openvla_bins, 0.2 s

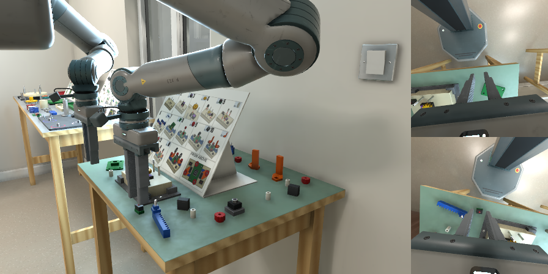R -158 137 751, 0 97 26, -63 -20 75, 36. L -346 65 980, 0 97 25, -60 -20 77, 28. Base. Camera 367, 0 -97 -25

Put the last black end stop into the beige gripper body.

128 136 130 128 128 128 72 128 128 128 128 128 128 56 128 128 128
